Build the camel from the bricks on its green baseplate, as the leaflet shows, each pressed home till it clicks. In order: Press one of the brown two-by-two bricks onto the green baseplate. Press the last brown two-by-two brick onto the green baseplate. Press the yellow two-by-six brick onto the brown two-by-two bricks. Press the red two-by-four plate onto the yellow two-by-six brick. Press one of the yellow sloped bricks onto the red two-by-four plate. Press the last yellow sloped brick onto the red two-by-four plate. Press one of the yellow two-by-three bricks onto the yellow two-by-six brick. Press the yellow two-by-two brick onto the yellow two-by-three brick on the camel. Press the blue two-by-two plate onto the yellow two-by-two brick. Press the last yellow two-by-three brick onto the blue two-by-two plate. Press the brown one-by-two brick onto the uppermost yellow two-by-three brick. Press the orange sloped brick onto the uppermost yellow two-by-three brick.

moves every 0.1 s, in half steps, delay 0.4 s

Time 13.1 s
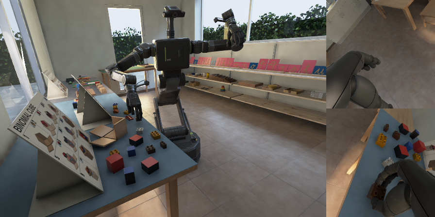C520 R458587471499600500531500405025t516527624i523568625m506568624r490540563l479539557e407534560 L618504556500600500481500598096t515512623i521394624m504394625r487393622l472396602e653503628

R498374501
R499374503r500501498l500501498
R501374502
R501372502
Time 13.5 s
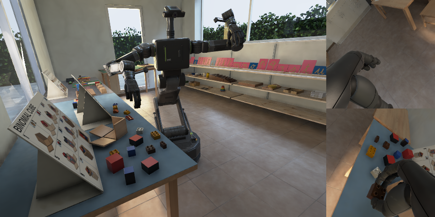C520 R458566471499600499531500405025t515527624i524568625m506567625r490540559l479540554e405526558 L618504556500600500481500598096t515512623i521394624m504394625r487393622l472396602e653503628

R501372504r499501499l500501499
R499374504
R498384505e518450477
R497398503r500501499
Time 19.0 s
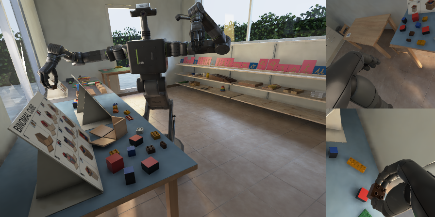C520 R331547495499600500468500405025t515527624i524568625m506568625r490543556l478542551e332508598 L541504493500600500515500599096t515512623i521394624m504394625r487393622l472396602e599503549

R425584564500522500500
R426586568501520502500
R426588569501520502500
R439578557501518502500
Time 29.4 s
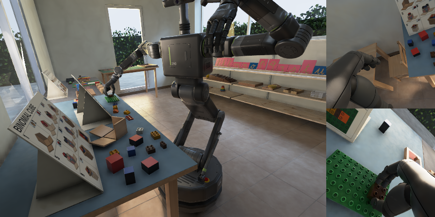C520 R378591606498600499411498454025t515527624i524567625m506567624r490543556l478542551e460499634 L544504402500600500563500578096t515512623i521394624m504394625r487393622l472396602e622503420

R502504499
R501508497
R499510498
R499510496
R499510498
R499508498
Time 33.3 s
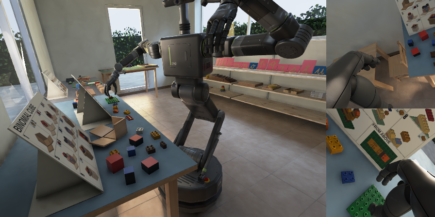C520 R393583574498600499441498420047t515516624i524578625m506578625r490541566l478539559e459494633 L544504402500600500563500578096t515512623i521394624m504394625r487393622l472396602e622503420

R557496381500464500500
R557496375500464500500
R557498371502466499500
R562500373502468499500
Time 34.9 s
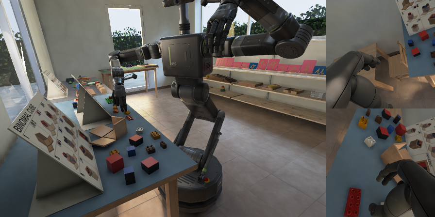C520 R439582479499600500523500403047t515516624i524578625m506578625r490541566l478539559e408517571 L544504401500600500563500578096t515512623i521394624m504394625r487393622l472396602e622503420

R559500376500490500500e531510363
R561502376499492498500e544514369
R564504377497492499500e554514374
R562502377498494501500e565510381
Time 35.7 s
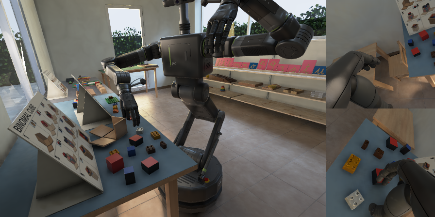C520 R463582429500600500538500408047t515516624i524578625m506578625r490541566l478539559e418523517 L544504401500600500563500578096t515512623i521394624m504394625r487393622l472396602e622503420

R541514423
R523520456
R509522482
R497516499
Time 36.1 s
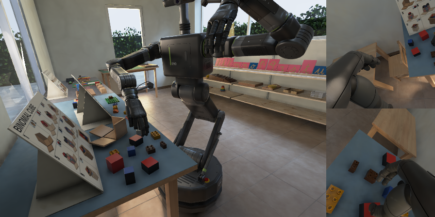C520 R474583406500600501541501409047t515516624i524578625m506578625r490541566l478539559e435524497 L544505401500600500563500578096t515512623i521394624m504394625r487393622l472396602e622503420

hold
hold
hold
hold
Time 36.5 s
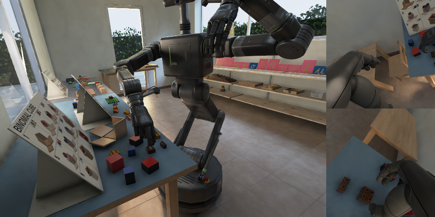C520 R479587398500600500540500409047t515516624i524578625m506578625r490541566l478539559e442527492 L544504401500600500563500578096t515512623i521394624m504394625r487393622l472396602e622503420

hold
R498498505
R498498507
hold
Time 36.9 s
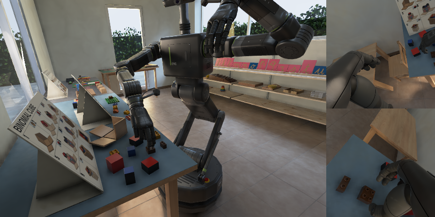C520 R479587398499600500540500408047t515516624i524578625m506578625r490541566l478539559e442527492 L544504401500600500563500578096t515512623i521394624m504394625r487393622l472396602e622503420

hold
hold
R503500503
R506504504499498498500
R508512506
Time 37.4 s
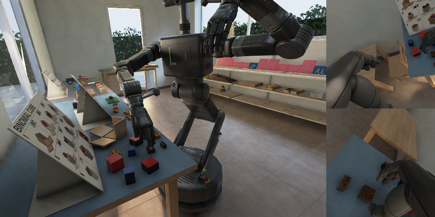C520 R478587398499600500540500408047t515516624i524578625m506578625r490541566l478539559e442527493 L544504401500600500563500578096t515512623i521394624m504394625r487393622l472396602e622503420

R506520506
R504526505500498500500
R501526504
R501520502
R501516504
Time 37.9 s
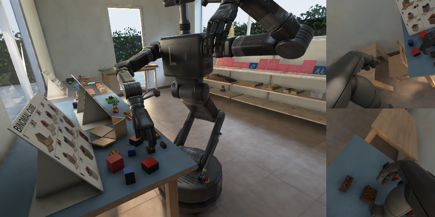C520 R480590399500600500541499409047t515516624i524578625m506578625r490541566l478539559e442528493 L544504401500600500563500578096t515512623i521394624m504394625r487393622l472396602e622503420

R501510502
R499506503
hold
hold
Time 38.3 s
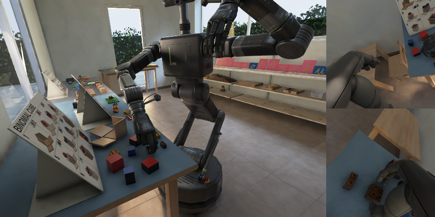C520 R480595399500600500542500409047t515516624i524578625m506578625r490541566l478539559e444531493 L544504401500600500563500578096t515512623i521394624m504394625r487393622l472396602e622503420

hold
Rt500505500i500496500m500496500
hold
Ri500496500m500496500
Rt500504500i500496500m500496500
Ri500496500m500496500
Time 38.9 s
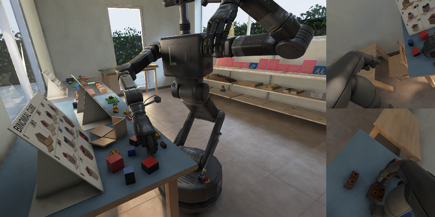C520 R480596399500600500542500409046t515516624i524577625m506577625r490541566l478539559e444532493 L544504401500600500563500578096t515512623i521394624m504394625r487393622l472396602e622503420

Rt500503500i500496500m500496500
Rt500503500i500496500m500496500
Rt500503500i500496500m500496500
Rt500499500i500496500m500496500
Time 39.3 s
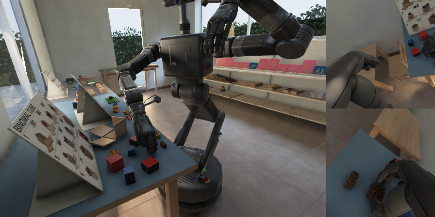C520 R480596399500600500542500409035t515522624i524572625m506572625r490541566l478539559e444532493 L544504401500600500563500578096t515512623i521394624m504394625r487393622l472396602e622503420

Rt500506499i500498500m500498500
Rt502521494i499492498m500492497r500500498l501500498
Rt503535487i498486495m499487494r500500497
R501490502t504536485i498483494m499484492l501500497
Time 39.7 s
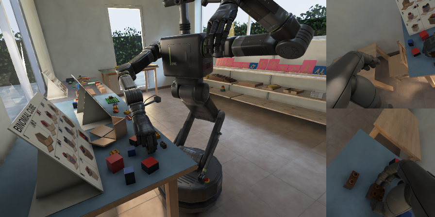C520 R480596399500600500542500409029t515523624i524567625m506567625r490541566l478539559e444532493 L544504401500600500563500578096t515512623i521394624m504394625r487393622l472396602e622503420

R501476502t504536486i498482494m499482492r500500497
R496456508498502501500i498481494r500500497l501500498e481472500
R491438518498504501500r500500497l500500498
R479428543500510500500i497482494r500500497l500500498
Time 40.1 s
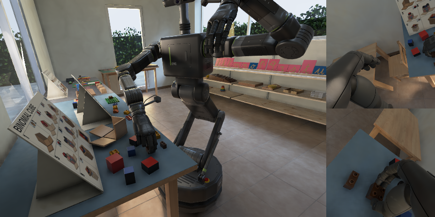C520 R480596399500600500542500409025t515526624i524567625m506567625r490541563l479539557e444532493 L544504401500600500563500578096t515512623i521394624m504394625r487393622l472396602e622503420

R461434577502518499500
R446450607500524500500r500501497l500501498
R442472628500526500500
R441488632502528499500e418490606
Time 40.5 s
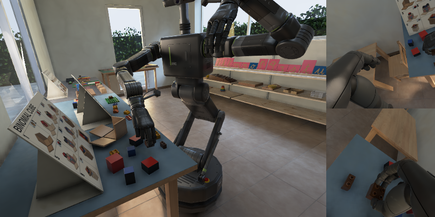C520 R478585402500600499539499408025t515526624i524567625m506567625r490540560l479539554e437525496 L544504401500600500563500578096t515512623i521394624m504394625r487393622l472396602e622503420

R438500629502530499500r499501498l500501499e432496610
R435504626502530499500e441498613
R437508625502528499500
R438508629502528499500
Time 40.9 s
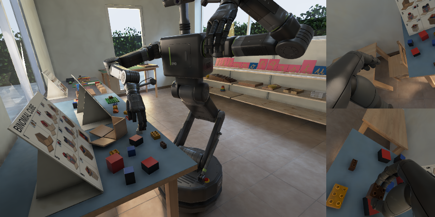C520 R468579424500600499523499403025t515526624i523567625m506566625r491541557l479540552e419522515 L544504401500600500563500578096t515512623i521394624m504394625r487393622l472396602e622503420

R436506634503530501500
R434502635503530501500
R432496629502528499500e489478641
R433494626502528499500e500470642
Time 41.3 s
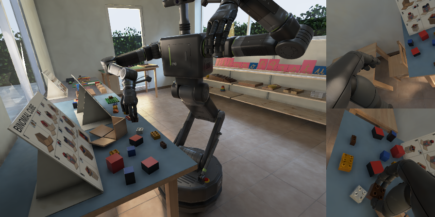C520 R456580448500600499504499400025t515526624i523567625m506566625r490542556l478541552e410522538 L544504401500600500563500578096t515512623i521394624m504394625r487393622l472396602e622503420

R436500628502528499500e512466646
R438506629502530499500
R437510625502528499500
R437512625503528501500
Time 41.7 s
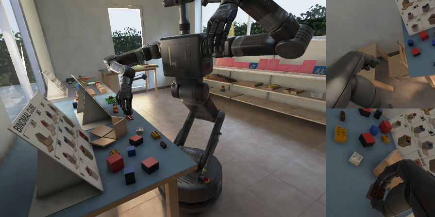C520 R444579473499600499484499401025t515526624i523567625m506566625r490542556l478541552e407519566 L544504401500600500563500578096t515512623i521394624m504394625r487393622l472396602e622503420

R436510623503528501500t503535486r500501500l500501499
R436506623500530500500
R438502623500530500500
R441504624502528499500
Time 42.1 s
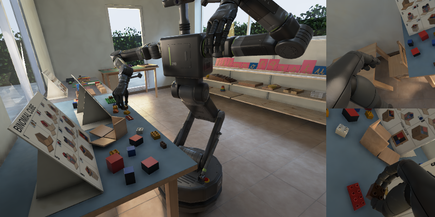C520 R432581498499600500465500406025t516526624i523567625m506566625r490542556l478541552e415512594 L544504401500600500563500578096t515512623i521394624m504394625r487393622l472396602e622503420

R443506623503528501500e585442583
R441508624502530499500
R436504623500530500500
R433504624500528500500
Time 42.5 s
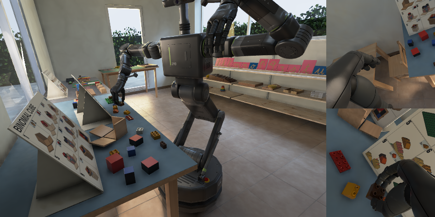C520 R420582523499600500447500415025t515526624i523567625m506566625r490543556l478542551e430499615 L544504402500600500563500578096t515512623i521394624m504394625r487393622l472396602e622503420

R430502623501528502500
R428502624503530501500
R427504622502530499500
R426508624500530500500
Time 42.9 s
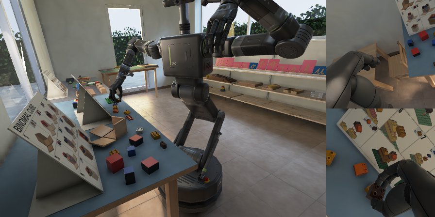C520 R409583547499600500432500427025t515526624i523567625m506566625r490543556l478542551e445489626 L544504402500600500563500578096t515512623i521394624m504394625r487393622l472396602e622503420

R430512623500528500500
R440516616500526500500
R455518598503522501500
R471522565501516502500
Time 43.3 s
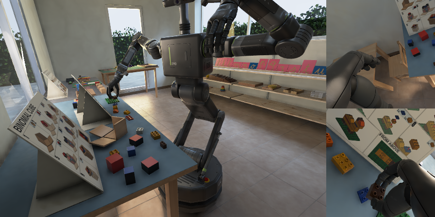C520 R393584575499600500417499444025t515526624i523567625m506566625r490543556l478542551e452481627 L544504402500600500563500578096t515512623i521394624m504394625r487393622l472396602e622503420

R485526530
R494524506
R499512496502500499500
Rt502535486m500483493
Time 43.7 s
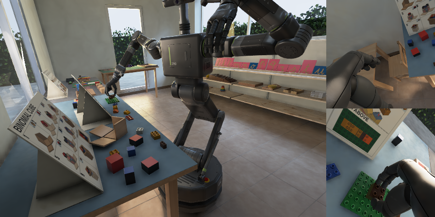C520 R386588592499600501411499455025t515526624i523567625m506566625r490543556l478542551e452480627 L544504402500600500563500578096t515512623i521394624m504394625r487393622l472396602e622503420

hold
hold
R499498498
hold
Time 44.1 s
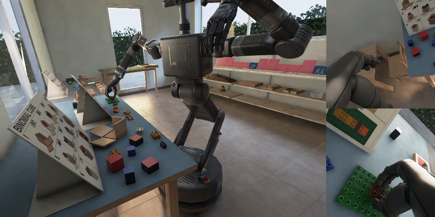C520 R385591593499600501410500456025t515526624i523567625m506567625r490543556l478542551e451484627 L544504402500600500563500578096t515512623i521394624m504394625r487393622l472396602e622503420

R499500496
R500500494
hold
hold
R499498498
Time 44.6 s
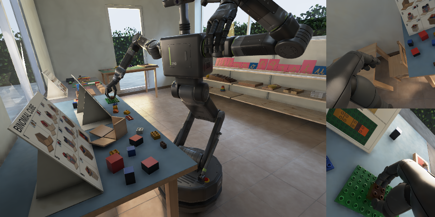C520 R385591593499600501410500456025t514526624i523566625m507567625r490543556l478542551e451484628 L544504402500600499563500578096t515512623i521394624m504394625r487393622l472396602e622503420

Rt504535486
Rt505536485
R497498499496500499500
R496498499492502501500
R496502499
R497506499
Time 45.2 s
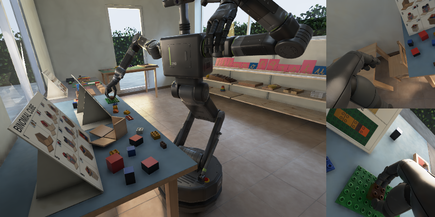C520 R385591592499600501410500456025t514526624i523566625m507567625r490543556l478542551e451484628 L544504402500600499563500578096t515512623i521394624m504394625r487393622l472396602e622503420

R499510498
R499510498
R499510496
R501510497
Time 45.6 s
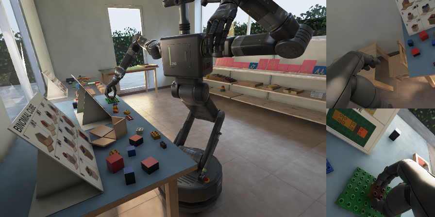C520 R384591592499600497410498457025t514526624i523567625m507567625r490543556l478542551e451485628 L544504402500600500563500578096t515512623i521394624m504394625r487393622l472396602e622503420

R501512497
R499516498
R499518498
R500518500
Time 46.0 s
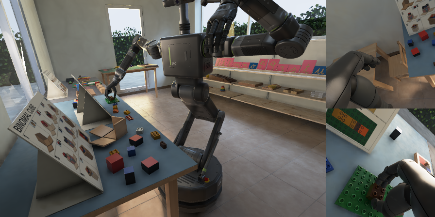C520 R384593592499600497410498457025t514526624i523566625m507567625r490543556l478542551e451487628 L544504402500600500563500578096t515512623i521394624m504394625r487393622l472396602e622503420

R500522500
R500524500
R497500499500500500500
hold
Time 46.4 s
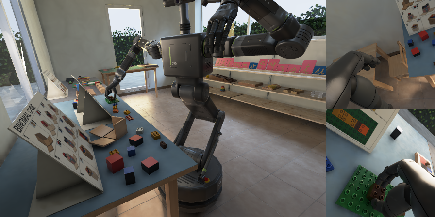C520 R384594592498600497410497457025t514526624i523566625m507567625r490543556l478542551e451489629 L544504401500600500563500578096t515512623i521394624m504394625r487393622l472396602e622503420

R496502499
hold
hold
R499498498
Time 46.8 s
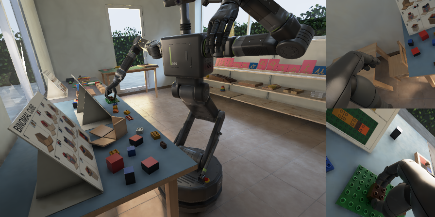C520 R385594592498600497410497457025t514526624i523566625m507567625r490543556l478542551e451489629 L544504401500600500563500578096t515512623i521394624m504394625r487393622l472396602e622503420

hold
hold
hold
R500500500
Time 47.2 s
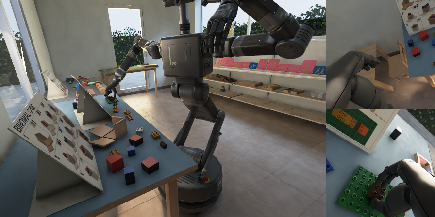C520 R384594592498600497410497457025t514526624i523566625m507567625r490543556l478542551e451489629 L544504402500600500563500578096t515512623i521394624m504394625r487393622l472396602e622503420

Rt502521493i499490497m499490496
Rt500502500i500499500m500499500
Rt500499500i500501500m500501500
Rt500499500i500501500m500501500
Rt500499500i500502500m500502500
Rt500498500i500502500m500502500
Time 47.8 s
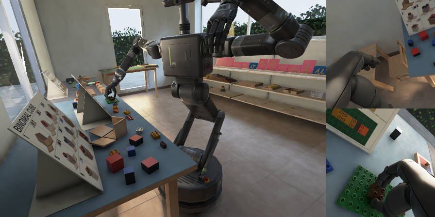C520 R384594592498600497410497457027t514525624i523567625m507567625r490543556l478542551e451489629 L544504402500600500563500578096t515512623i521394624m504394625r487393622l472396602e622503420

Rt500492500i500508500m500508500r500498502l500499501
Rt500492500i500509500m500508500r500499504l501498505
Ri500505500m500505500r500497505l500499504
Rt501498500r500499506l501498504
R499492498t501500500m499500500l501498503
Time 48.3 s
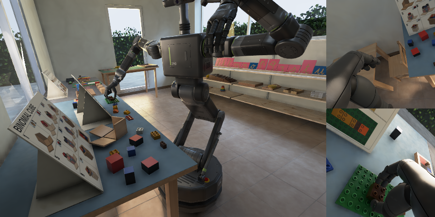C520 R384594592498600497410497457033t514523624i523570625m507570625r490543556l478542551e451489629 L544504402500600499563500578096t515512623i521394624m504394625r487393622l472396602e622503420

R499480498r500501503l501499503
R500466500r500500502
R499452498r500500502l500500502
R489436499
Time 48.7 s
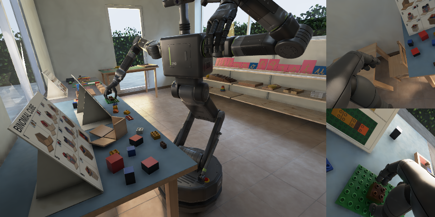C520 R384594592498600497410497457046t515516624i523577625m507577625r490540563l478539556e451489629 L544504402500600499563500578096t515512623i521394624m504394625r487393622l472396602e622503420

R474424498502498499500l500500501
R456414494502496499500
R439402489502494499500e456404414
R427390485502494499500e459410406
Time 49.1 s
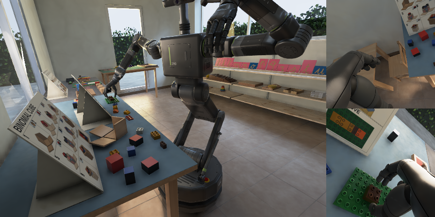C520 R384587592498600497410497457046t515516624i523577625m506577625r490540566l479539559e451479626 L544504402500600499563500578096t515512623i521394624m504394625r487393622l472396602e622503420

R429388478501492497500
R436388467501492497500
R450386452502492499500
R463382441502492499500
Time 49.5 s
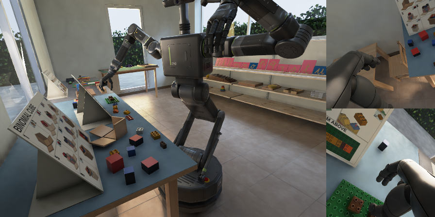C520 R374570591498600498411497454046t515516624i523577625m506577625r490540566l478539559e443461611 L544504402500600499563500578096t515512623i521394624m504394625r487393622l472396602e622503420

R477384432502492499500
R488394428502494499500
R498406427500494500500e533458455
R504420431500494500500e540474501
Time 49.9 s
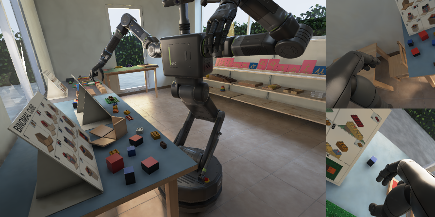C520 R363548584499600499414499450046t515516624i523577625m506577625r490540566l478539559e440447591 L544504402500600499563500578096t515512623i521394624m504394625r487393622l472396602e622503420

R507436447e539488533
R505454466500498500500e529496535
R503476484e513500521
R500492494
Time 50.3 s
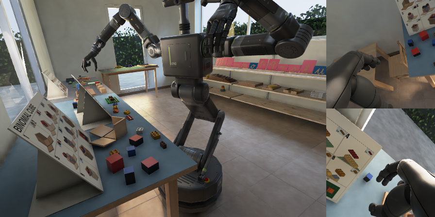C520 R361528570500600500416500446046t515516624i523577625m506577625r490540566l478539559e445438581 L544504401500600500563500578096t515512623i521394624m504394625r487393622l472396602e622503420

hold
hold
hold
B500498504
